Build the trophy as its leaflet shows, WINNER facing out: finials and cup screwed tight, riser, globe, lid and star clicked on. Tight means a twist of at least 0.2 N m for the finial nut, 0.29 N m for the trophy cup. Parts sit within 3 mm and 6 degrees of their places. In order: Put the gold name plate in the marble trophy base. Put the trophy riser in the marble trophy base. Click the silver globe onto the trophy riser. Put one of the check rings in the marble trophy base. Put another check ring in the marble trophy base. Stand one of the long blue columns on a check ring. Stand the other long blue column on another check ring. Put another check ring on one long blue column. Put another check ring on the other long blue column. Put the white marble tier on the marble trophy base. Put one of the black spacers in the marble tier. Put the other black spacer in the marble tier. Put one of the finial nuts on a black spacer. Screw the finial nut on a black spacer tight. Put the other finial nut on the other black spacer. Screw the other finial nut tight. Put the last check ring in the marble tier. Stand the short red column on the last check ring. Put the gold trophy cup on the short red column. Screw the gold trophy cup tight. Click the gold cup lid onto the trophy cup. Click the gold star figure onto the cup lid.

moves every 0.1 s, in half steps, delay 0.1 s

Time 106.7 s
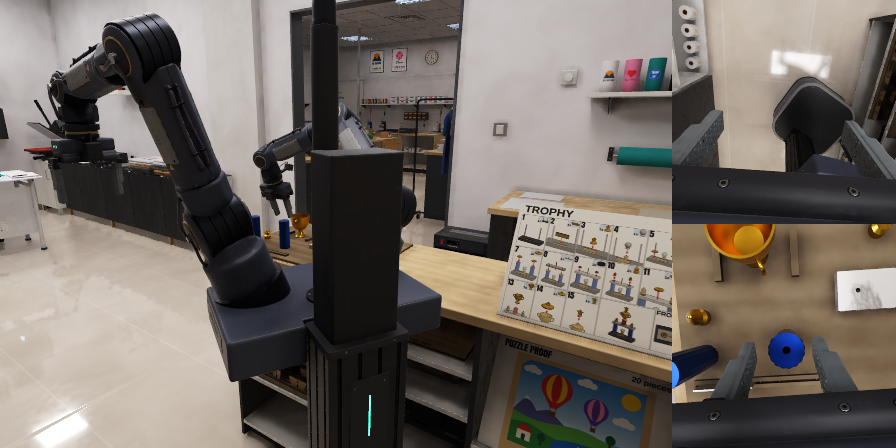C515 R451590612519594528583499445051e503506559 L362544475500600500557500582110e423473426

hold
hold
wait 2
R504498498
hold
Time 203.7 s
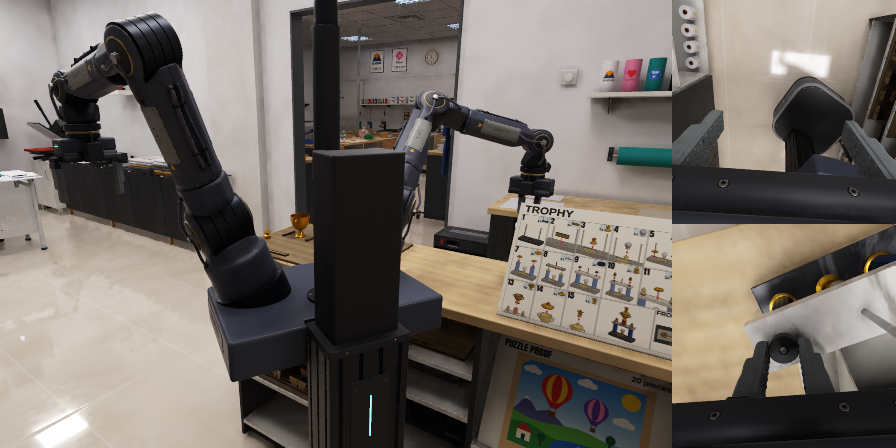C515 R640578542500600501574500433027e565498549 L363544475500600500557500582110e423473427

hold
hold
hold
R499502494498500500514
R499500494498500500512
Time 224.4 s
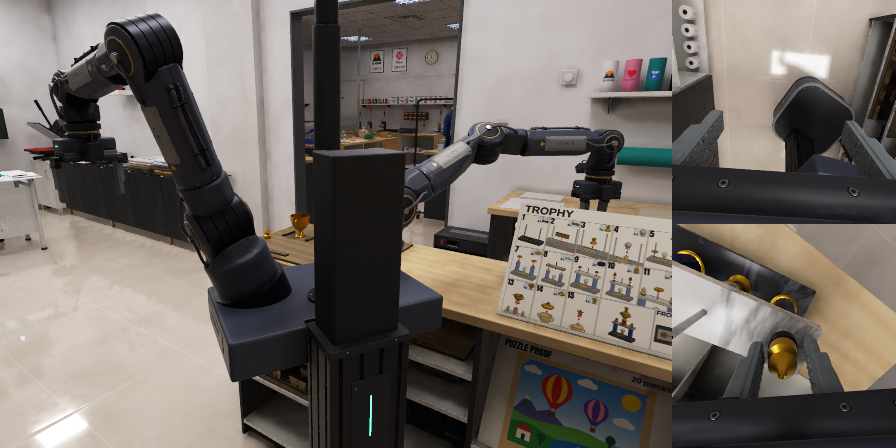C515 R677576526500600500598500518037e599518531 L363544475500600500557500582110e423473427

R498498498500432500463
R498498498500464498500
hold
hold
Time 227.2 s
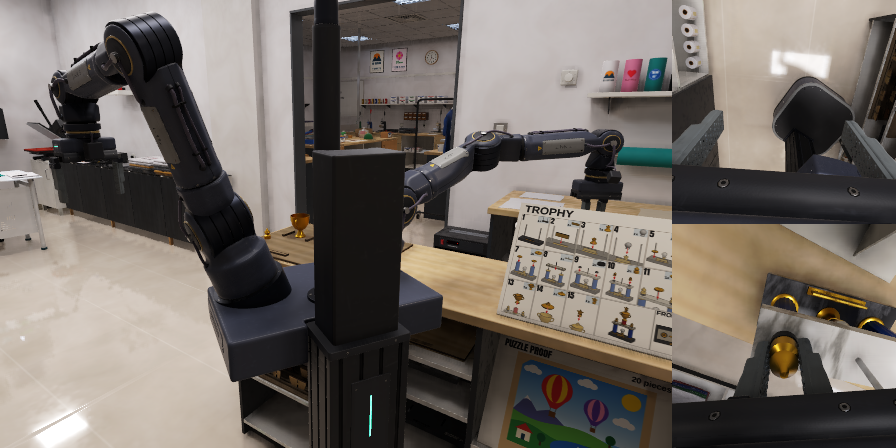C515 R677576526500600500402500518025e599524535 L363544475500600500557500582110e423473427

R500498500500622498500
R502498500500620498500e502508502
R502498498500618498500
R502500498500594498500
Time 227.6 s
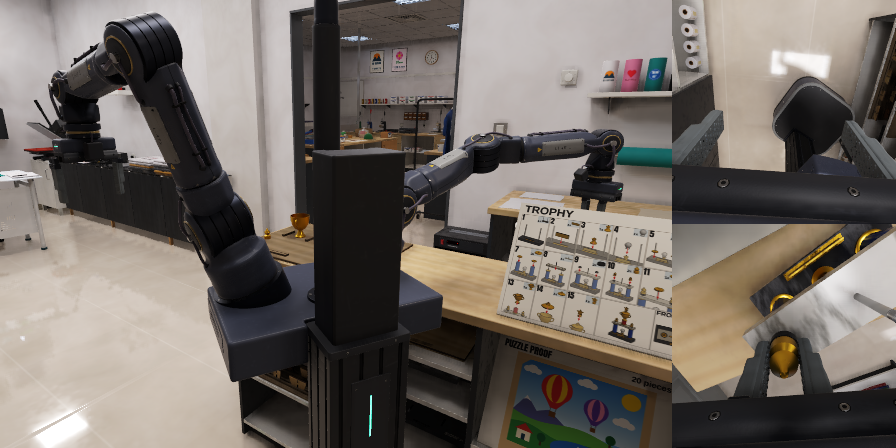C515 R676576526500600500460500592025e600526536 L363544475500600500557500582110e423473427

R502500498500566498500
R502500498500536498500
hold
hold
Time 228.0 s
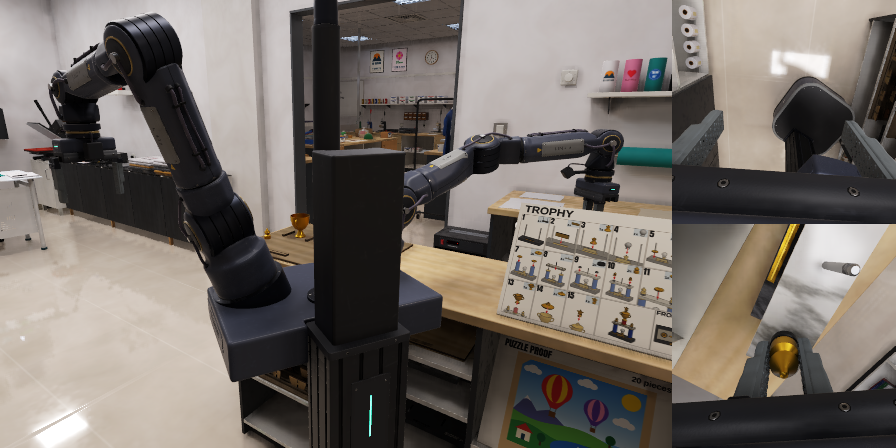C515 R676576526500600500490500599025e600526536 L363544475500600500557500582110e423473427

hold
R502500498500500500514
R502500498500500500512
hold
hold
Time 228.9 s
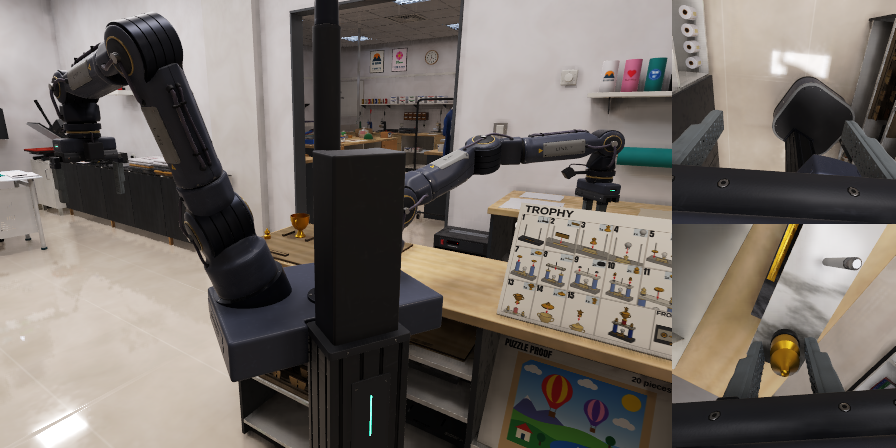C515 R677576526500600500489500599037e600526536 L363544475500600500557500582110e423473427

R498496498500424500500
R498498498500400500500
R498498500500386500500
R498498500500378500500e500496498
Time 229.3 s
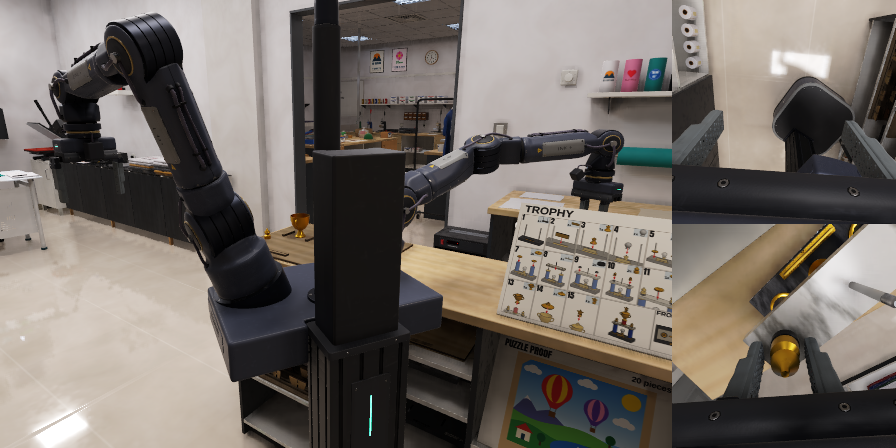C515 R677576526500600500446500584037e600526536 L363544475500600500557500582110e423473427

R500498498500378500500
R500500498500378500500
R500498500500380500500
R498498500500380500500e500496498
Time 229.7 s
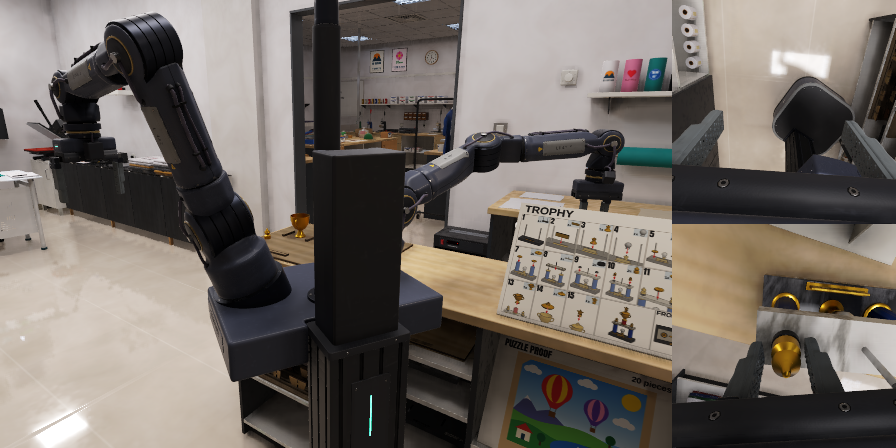C515 R677576526501600500401501513037e600524535 L363544475500600500557500582110e423473427

R498496498500378500500
R496498498500378500500
R498498500500378500500e498494496
R498498500500376500500
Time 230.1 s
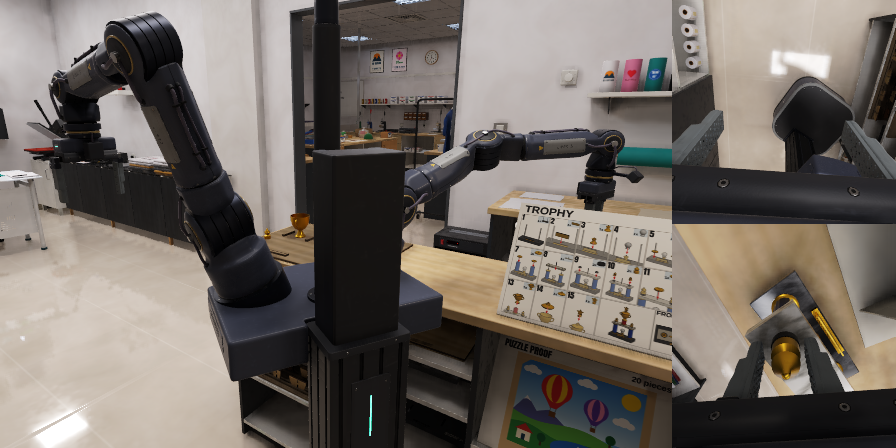C515 R677576526500600500425500434037e599523534 L363544475500600500557500582110e423472427

R498498498500378500500
R498498498500380500500e498492496
R498498498500380500500
R498498500500378500500
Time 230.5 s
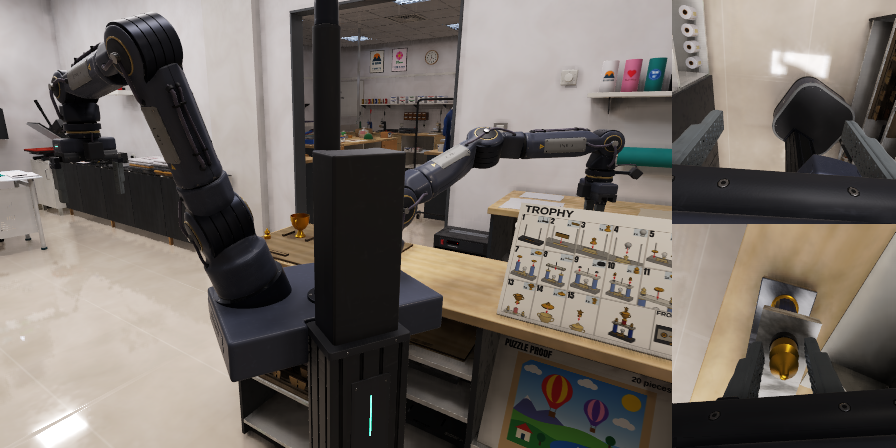C515 R677576526500600501502501400037e599521533 L363544475500600500557500582110e423473427

R498498500500380498500e498494500
R498498500500380498500
R498500500500378500500
R498498498498380500500
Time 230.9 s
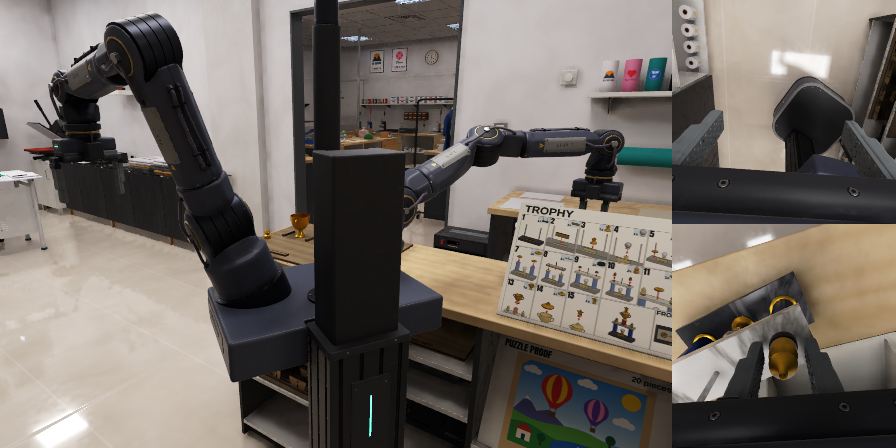C515 R677576526500600501578500437037e599520533 L363544475500600500557500582110e423473427

R498498498498378500500e498494498
R498496500500378500500
R500498500500392500500
R500498498500420500500
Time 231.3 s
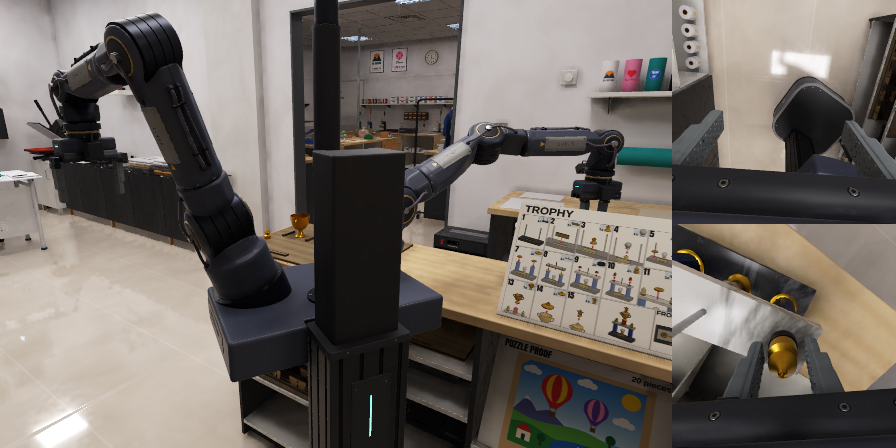C515 R677576526499600500598501519037e599518531 L363544475500600500557500582110e423473427

R498498498500450500463
R498498498500478500500
hold
hold
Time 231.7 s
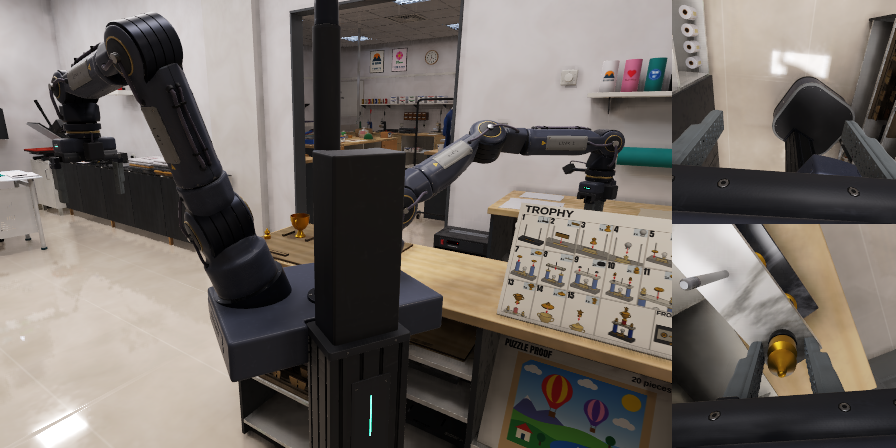C515 R677576526500600500583501556037e599517530 L363544475500600500557500582110e423473427

hold
hold
hold
hold
R500498500502516498500
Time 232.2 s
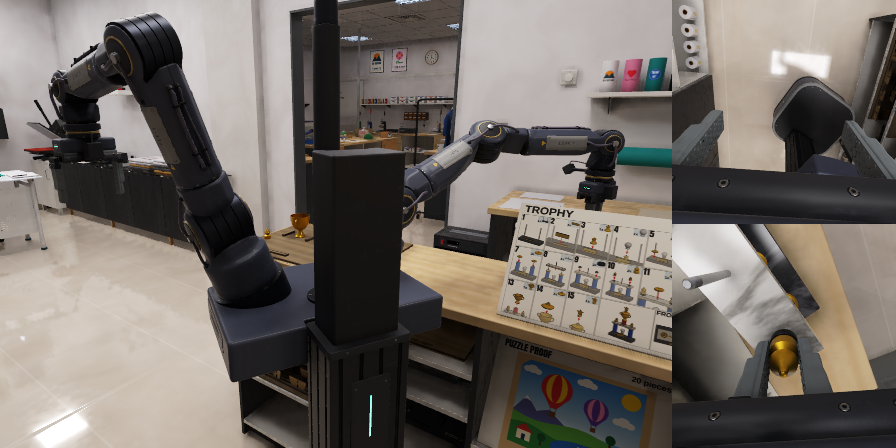C515 R677576526499600499583501556025e599517530 L363544475500600500557500582110e423473427

R500498500502544498500
R500498500500574498500e499508510
R500498500500602498500
R500498500500616498500
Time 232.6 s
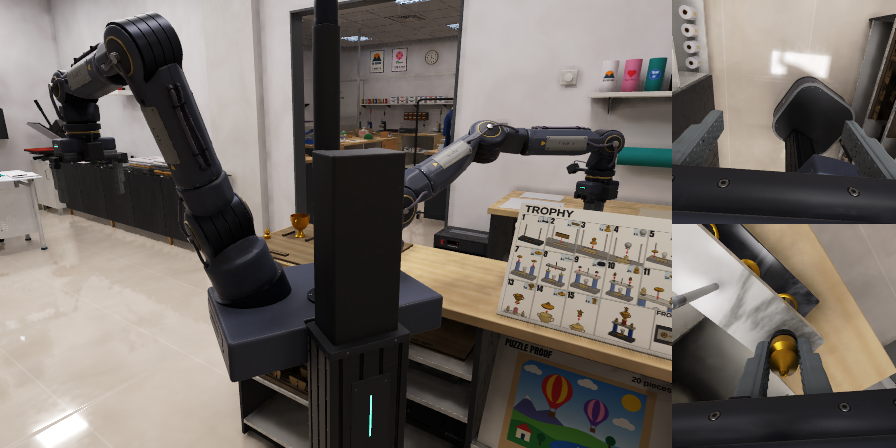C515 R677576526499600500597501522025e599518531 L363544475500600500557500582110e423473427

R500498500500620500500
R500498500500622500500e501512508
R500498500500622498500
R500498500500622498500
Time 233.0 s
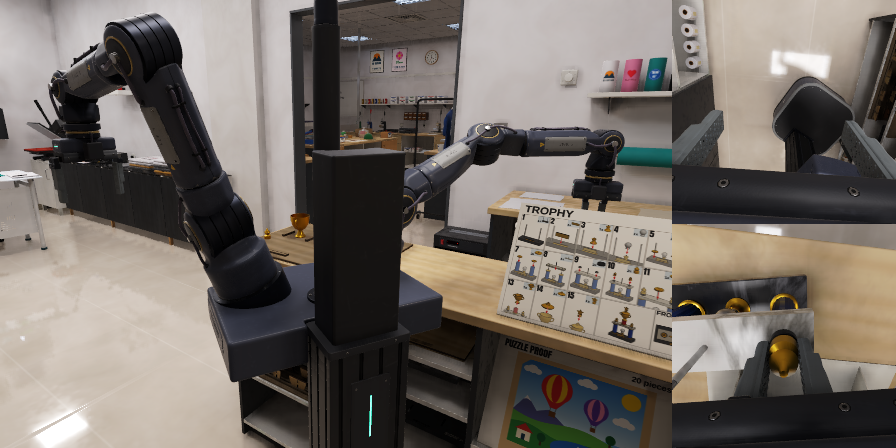C515 R676576526499600500587501450025e599519532 L363544475500600500557500582110e423473427

R500498500500622500500
R502498498500620500500e502512502
R502498498500622500500
R502498498500624498500
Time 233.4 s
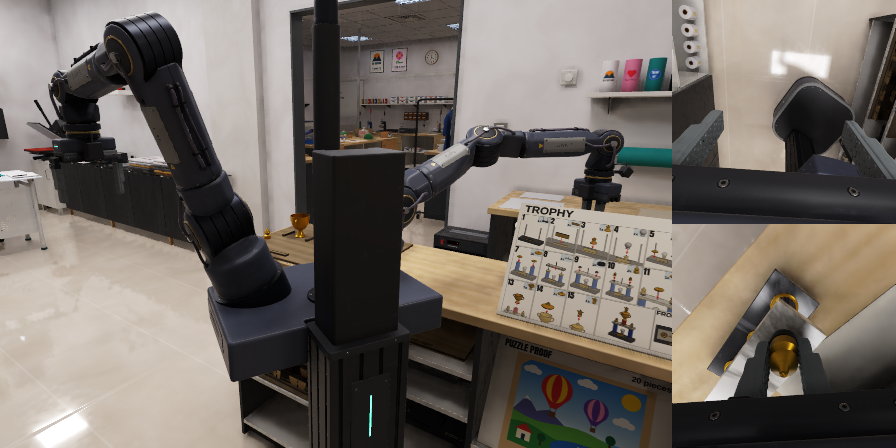C515 R676576526500600500508500400025e599521534 L363544475500600500557500582110e423473427

R502498498500622498500e501510508
R502498498500622498500
R502498498500624500500
R502498498500622500500
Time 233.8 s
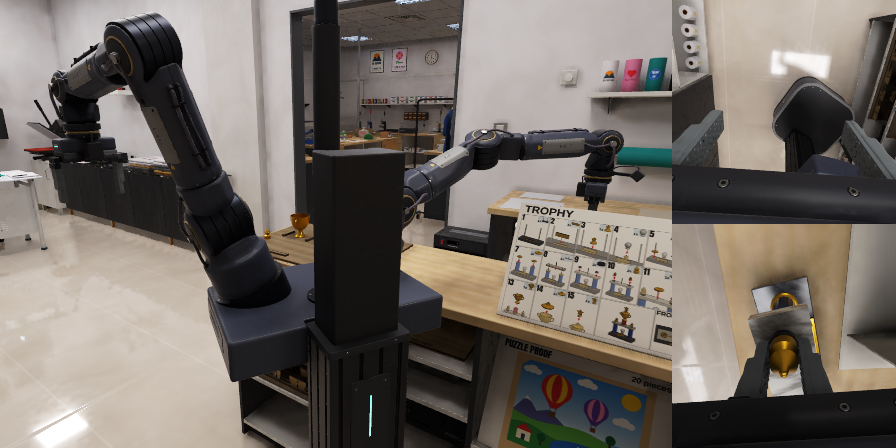C515 R676576526500600500437500422025e599523535 L363544475500600500557500582110e423473427

R502498496500624500500e502510502
R502498496498624498500
R502498496498622500500
R502498496500622500500e502510500
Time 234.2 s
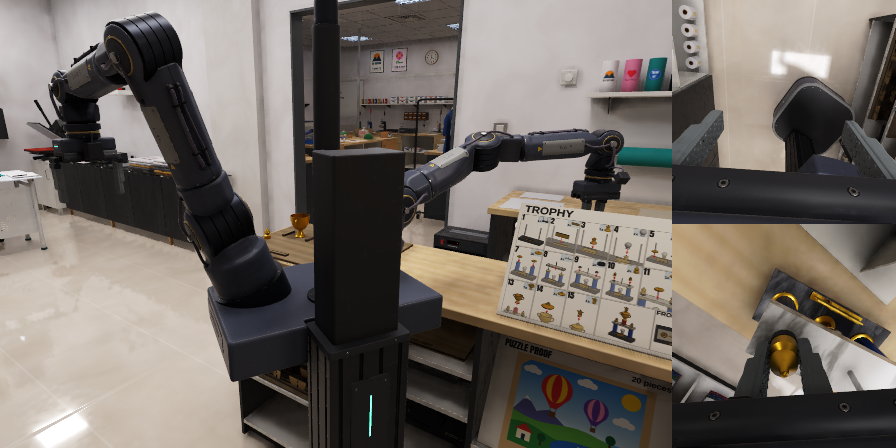C515 R677576526500600500400500497025e599524535 L363544475500600500557500582110e423473427

R500498496500624498500
R500498496500624498500
R500498498500622500500e500508502
R500498498500606500500
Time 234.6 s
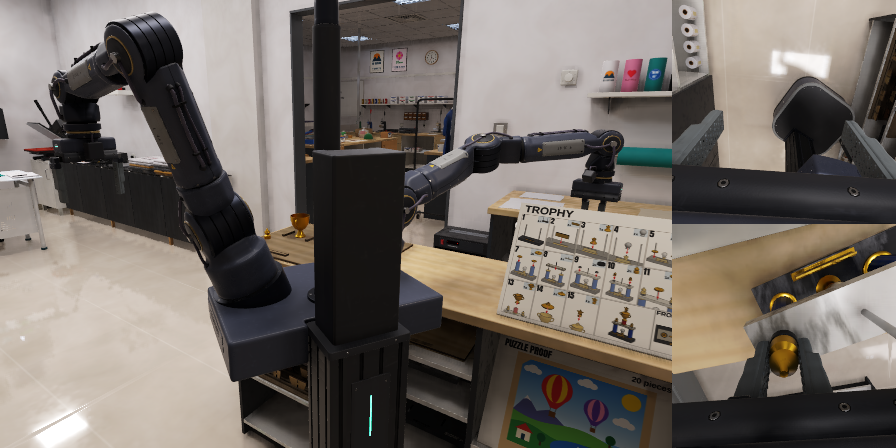C515 R677576526500600500433500575025e600525536 L363544475500600500557500582110e423473427

R500498498500582500500
R500498498500550500500
hold
R500498498500506500500
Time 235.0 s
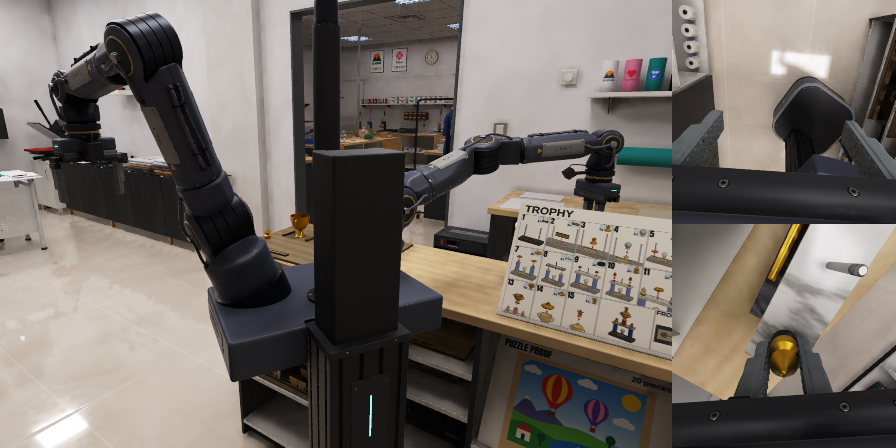C515 R677576526500600500487500599025e600526536 L363544475500600500557500582110e423473427

hold
hold
R500498498500498500515
R500498498500498500512
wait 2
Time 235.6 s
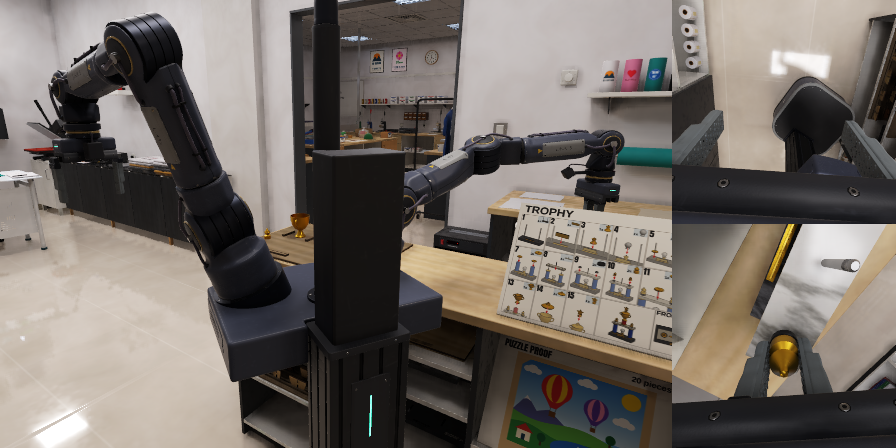C515 R677576526500600500490500600025e600526536 L363544475500600500557500582110e423473427

hold
R498498500
R496498500500484500500
R496498500500456500500
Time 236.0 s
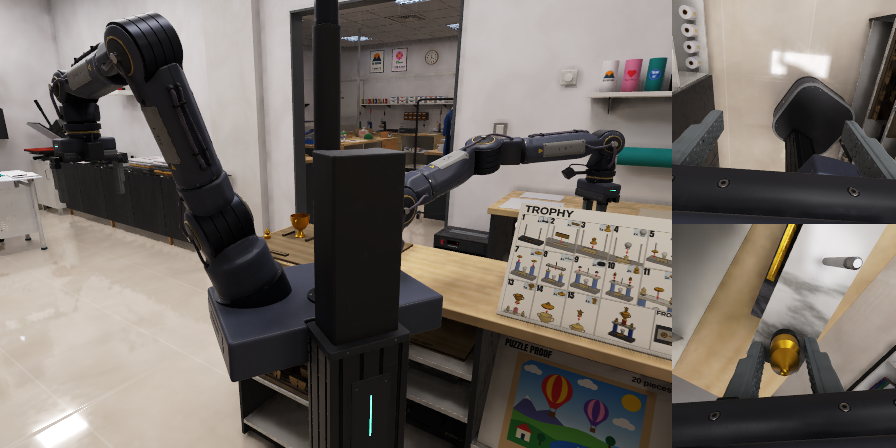C515 R677576526500600500489500599037e600526535 L363544475500600500557500582110e423473427

R498498500500424498500e498500504
R498498500500398498500
R498500500500386500500
R500498498500382500500e500496496
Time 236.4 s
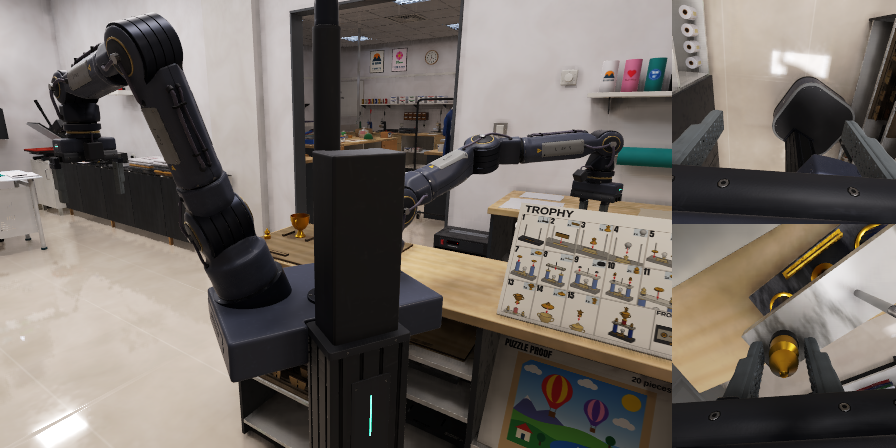C515 R677576526500600500428500570037e599525536 L363544475500600500557500582110e423473427

R500498498500380500500
R498498498500380500500
R498498500500380500500
R498498498500380500500e498496498
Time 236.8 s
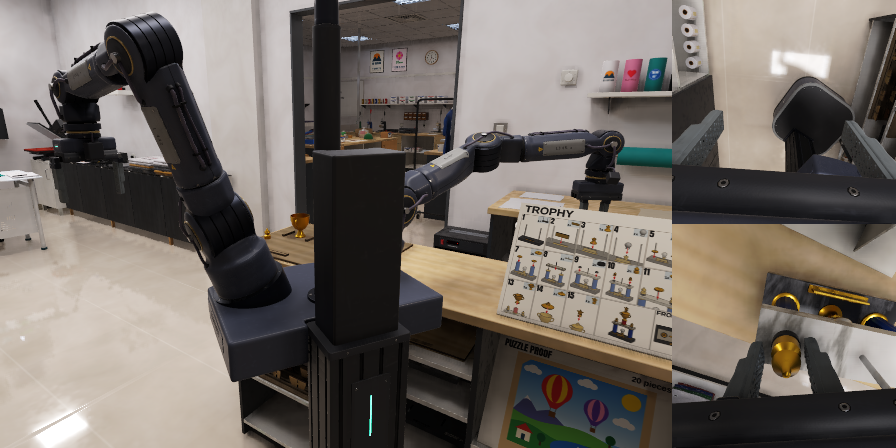C515 R677576526500600500400500502037e600524535 L363544475500600500557500582110e423473427

R498498498500378500500
R498498500500378500500
R498498500500378500500e496494498
R498498500500378498500
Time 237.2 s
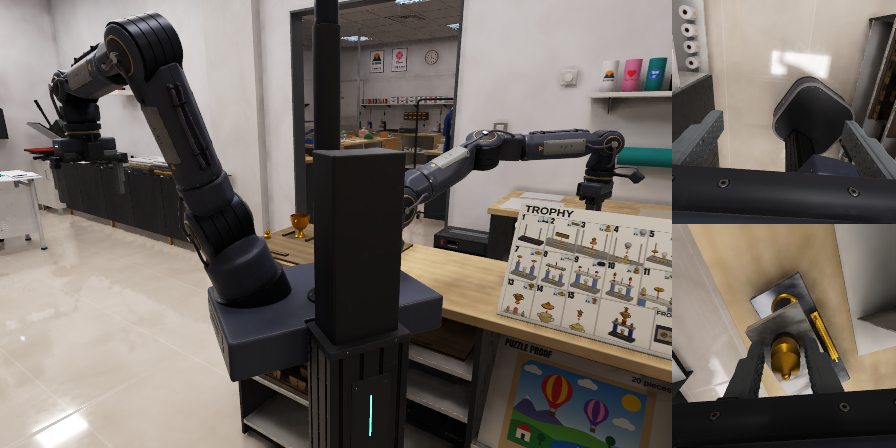C515 R677576526500600500442500419037e599522534 L363544475500600500557500582110e423473427

R498498498500378500500
R498496498500378500500e498494496
R498498498498382500500
R498498500500378500500
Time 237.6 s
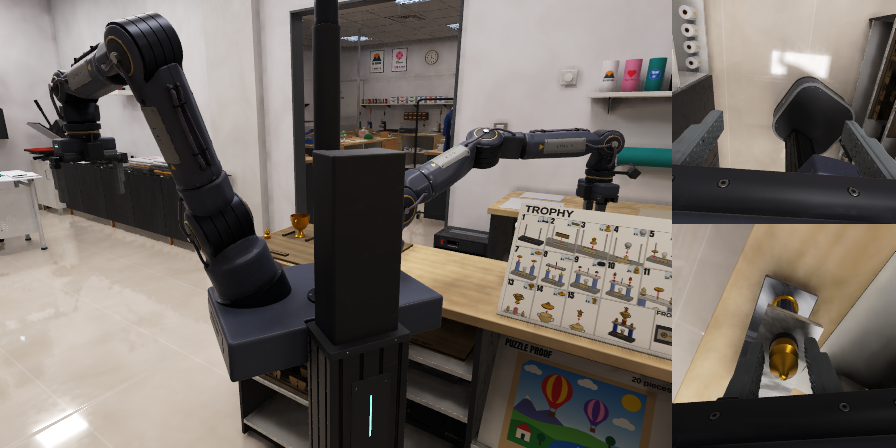C515 R677576526500600501514501401037e599521533 L363544475500600500557500582110e423473427

R498498500500380500500
R500498498500380500500e501496494
R498498500500380500500
R498498498500378500500
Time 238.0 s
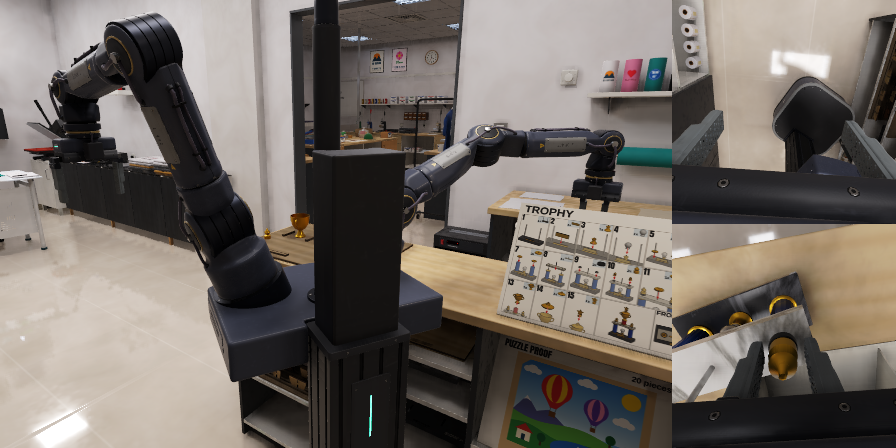C515 R677576526500600500584500446037e599520532 L363544475500600500557500582110e423473427

R498498498500380498500
R498498500500378498500e498494500
R498496500500394500500
R498498500498420500500
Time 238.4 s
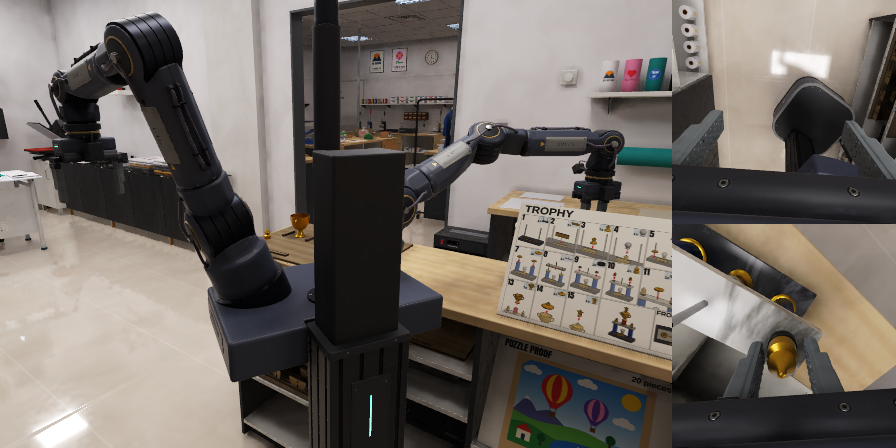C515 R677576526500600500596500528037e599518531 L363544475500600500557500582110e423473427

R500498498500448500463
hold
hold
hold
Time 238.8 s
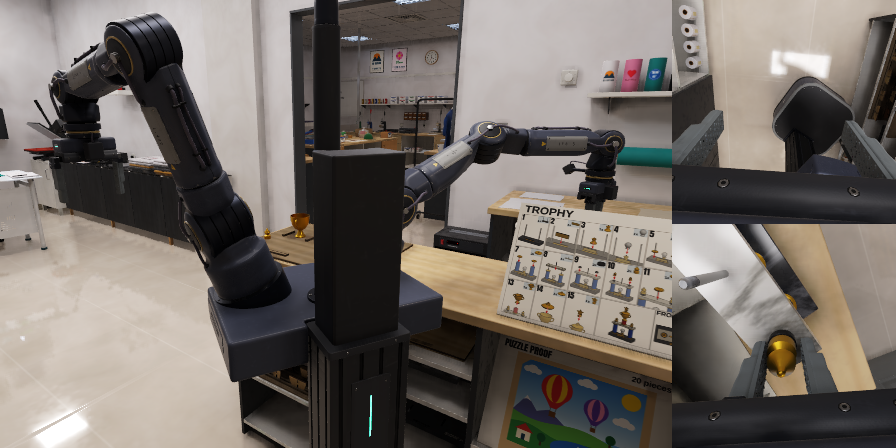C515 R677576526499600500583501556025e599518530 L363544475500600500557500582110e423473427

R502498502500500498500
hold
R500498502500516498500
R500500502500544498500
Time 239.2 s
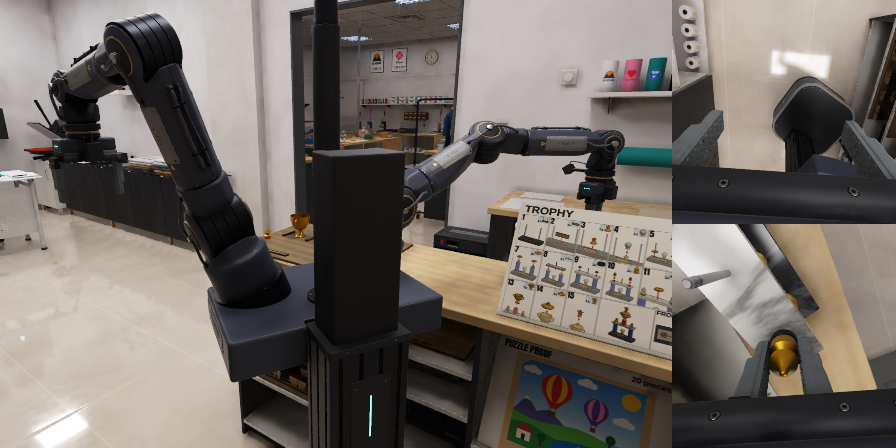C515 R677576526499600500583501556025e599517531 L363544475500600500557500582110e423473427

R500500502500576498500
R500498502500602498500
R500498500500618498500e501510510
R500498500500624498500
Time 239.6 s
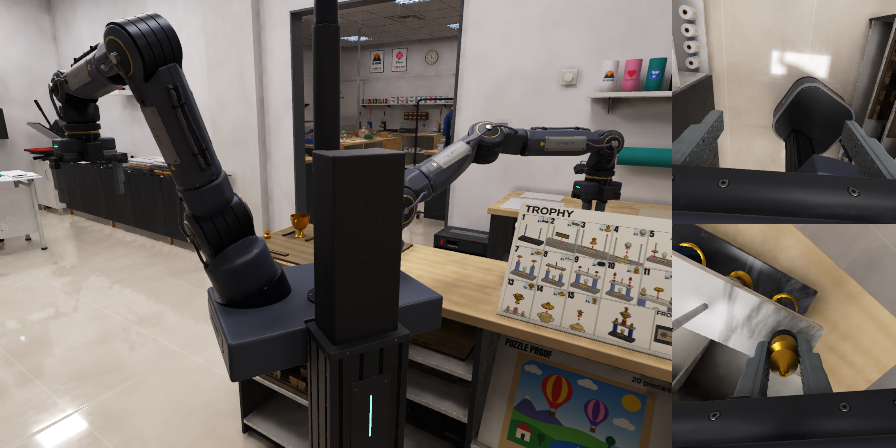C515 R677576526499600500600501502025e599518531 L363544475500600500557500582110e423473427

R502498500500622498500
R502498500500622498500
R502498500500624498500e501512508
R502498500500626498500
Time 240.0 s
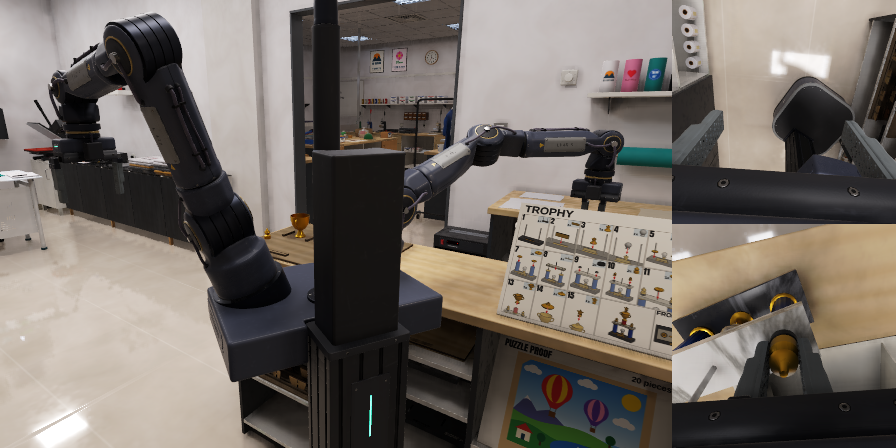C515 R676576526499600500567500426025e599519532 L363544475500600500557500582110e423473427

R504498500500624498500
R504498500500624498500
R504500500500622498500e501512506
R504500498500622498500
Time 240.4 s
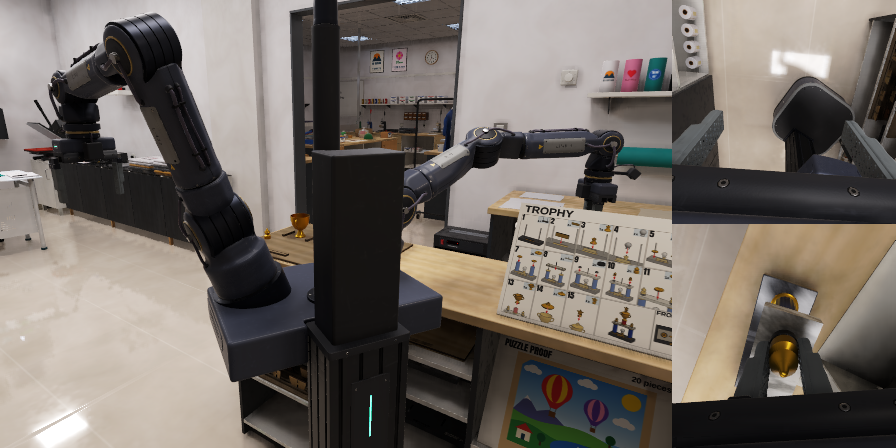C515 R676576526500600500486500401025e599521534 L363544475500600500557500582110e423473427

R504500498500622498500
R502498498500622498500
R502498498500624500500e499512506
R502500500500624500500
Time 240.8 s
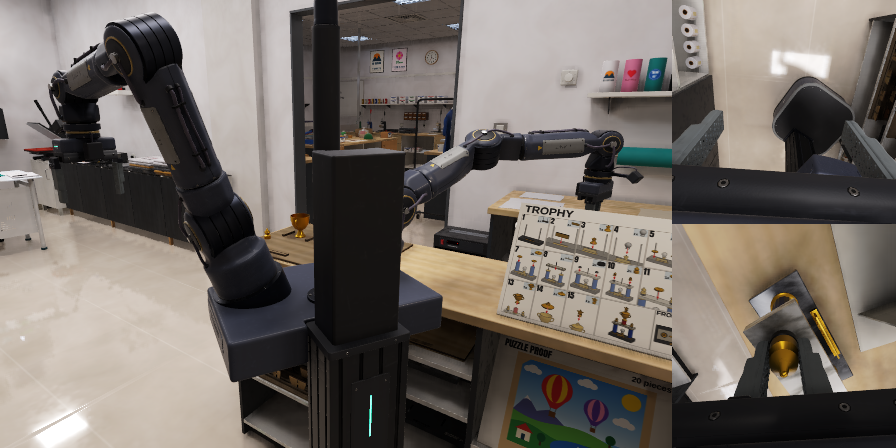C515 R676576526500600501416500446025e599523534 L363544475500600500557500582110e423473427

R502500498498622500500
R500500498498624500500
R500500498500622500500e502510504
R500500498500622498500
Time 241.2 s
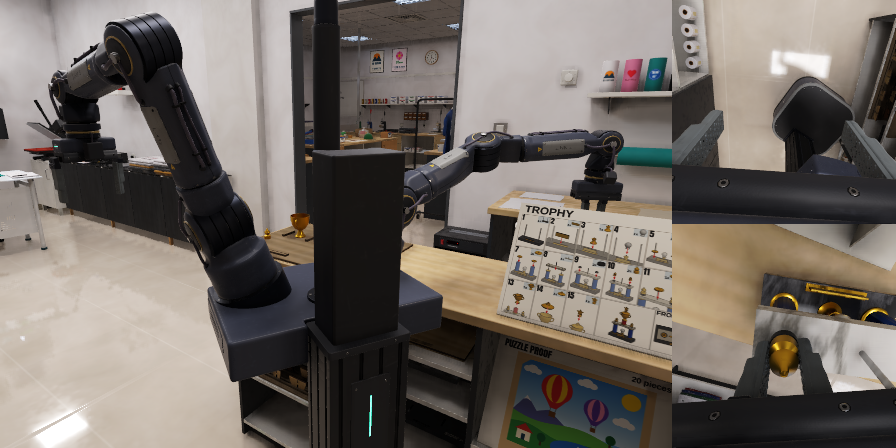C515 R677577526500600500404500528025e599524535 L363544475500600500557500582110e423473427

R500500498500624500500
R500500498500624500500
R500500498500608500500e502512502
R500500498500580500500
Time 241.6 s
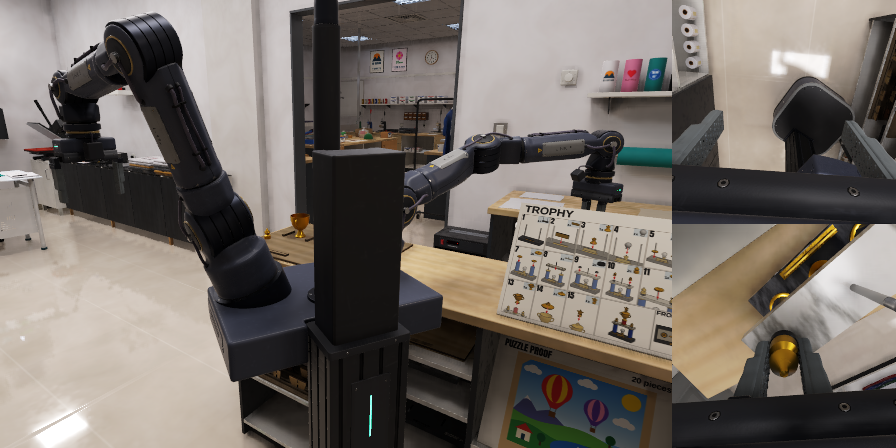C515 R677577526500600500460500592025e600526536 L363544475500600500557500582110e423473427

R500500500500550500500
R500500500500524500500
hold
hold
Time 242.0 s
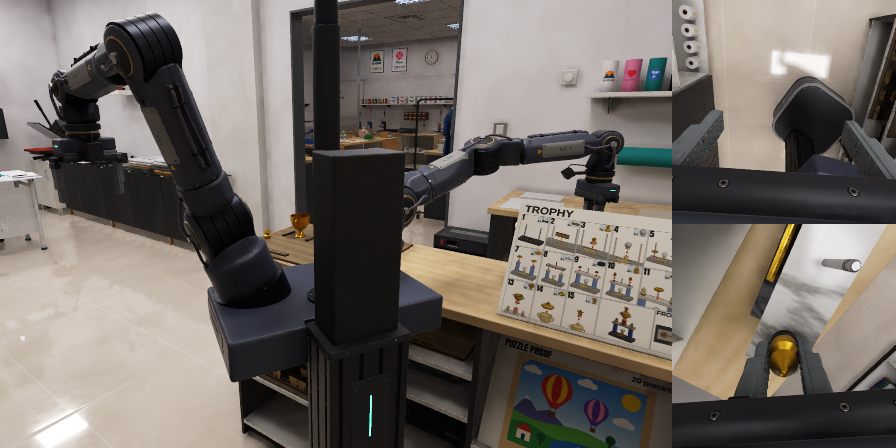C515 R677577526500600500491500600025e600527536 L363544475500600500557500582110e423473427

R500500500500498500514
R500500500500498500512
hold
hold
hold
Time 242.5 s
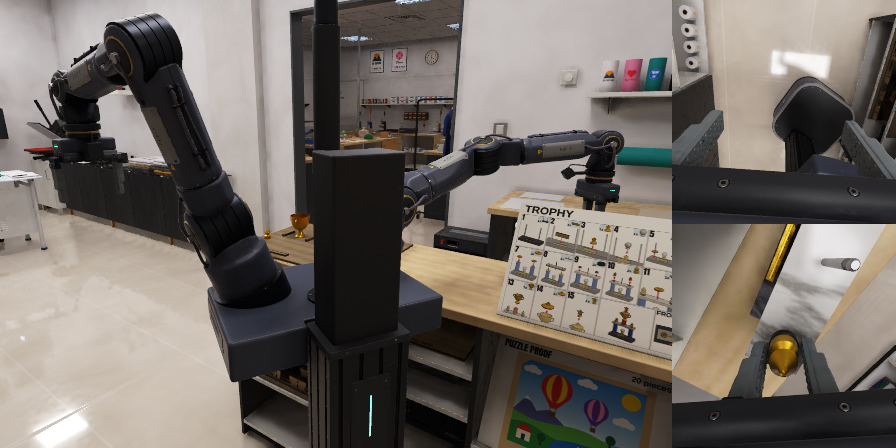C515 R677577526500600500490500600037e600527536 L363544475500600500557500582110e423473427

hold
R496498498500494500500
R496498500500472500500
R498498500500442498500
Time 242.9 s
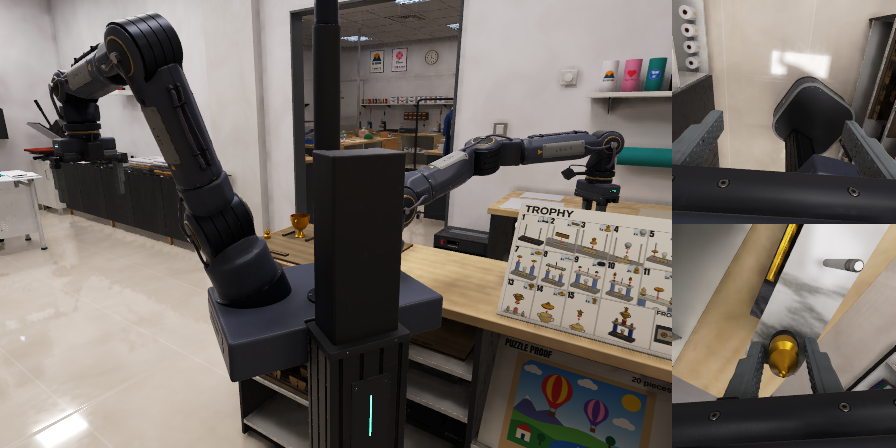C515 R677577526500600500483500598037e600527536 L363544475500600500557500582110e423473427

R498498500500412498500
R498496498500394500500e496496500
R498496498500384500500
R498498496500382500500
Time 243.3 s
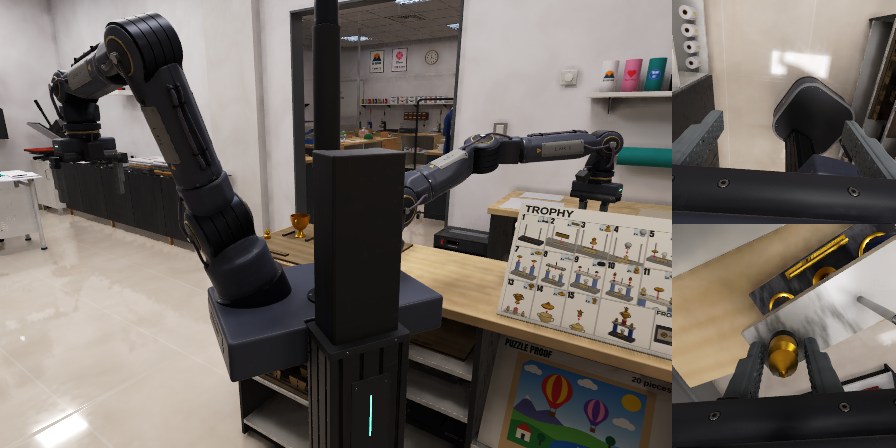C515 R677577526500600500430500571037e599526536 L363544475500600500557500582110e423473427

R498498498500382500500e498496498
R498496498500382500500
R498496500500384500500
R498496498500380500500
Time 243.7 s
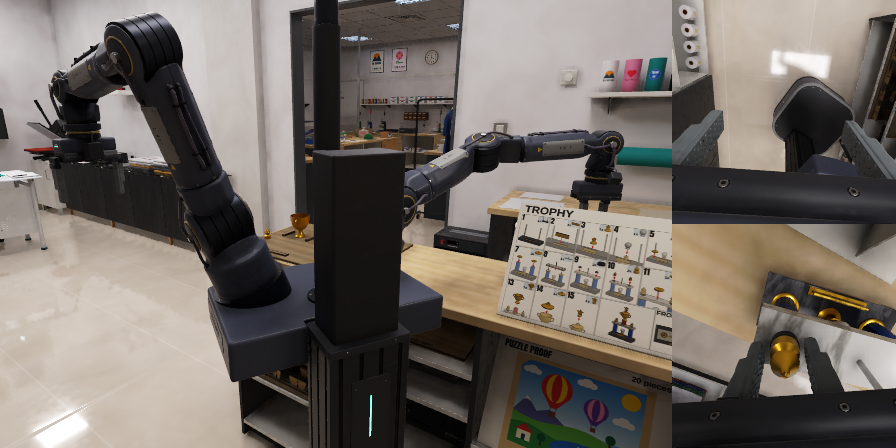C515 R677577526500600500400500495037e599525535 L363544475500600500557500582110e423473427

R498498498500382500500e496496498
R498498498500380500500
R498500500500384500500
R500498498500380498500e498494498
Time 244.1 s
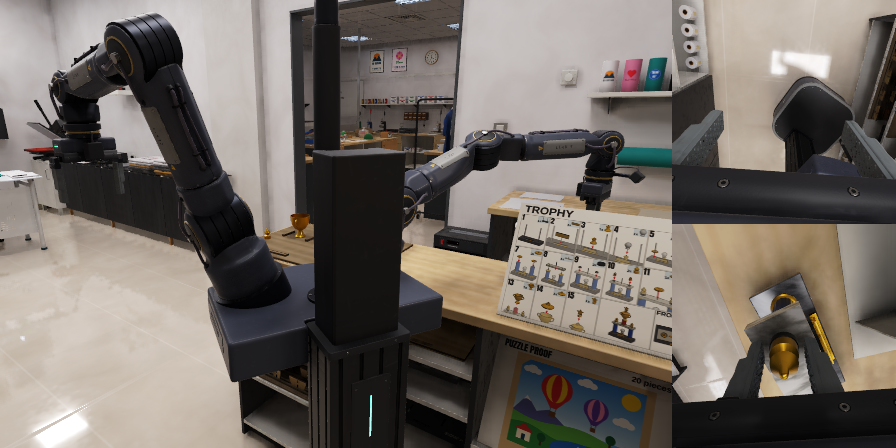C515 R677577526500600500438500422037e599523534 L363544475500600500557500582110e423473427

R498498498500384500500
R498498500500384500500
R498498502500380500500
R498498500500382500500e496496500
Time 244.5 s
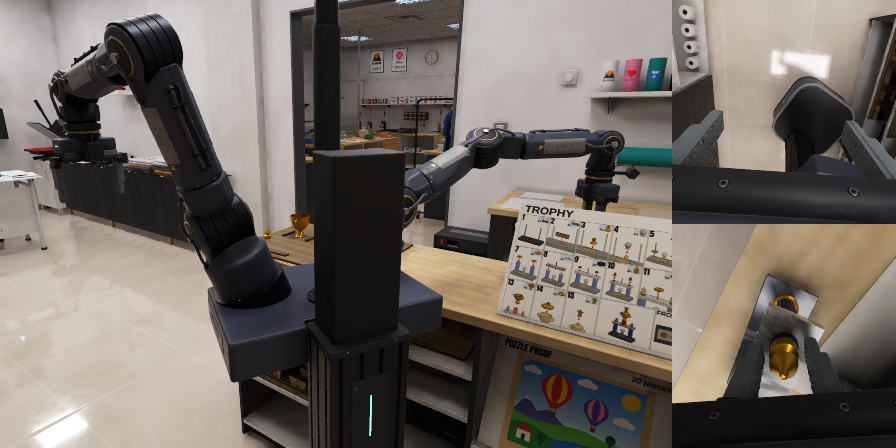C515 R677577526500600501517501401037e599521533 L363544475500600500557500582110e423473427

R498498498498384500500
R498498500500382500500
R498498500500382500500
R498498498500380498500
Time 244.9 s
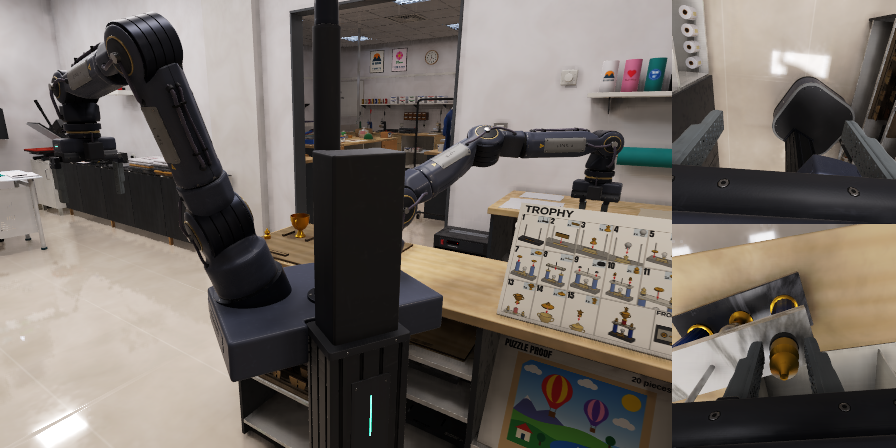C515 R677577526499600500585501447037e599520533 L363544475500600500557500582110e423473427

R498500500500382498500e500492498
R498498500500382500500
R498498500500382500500
R498498498500388500500e498494496
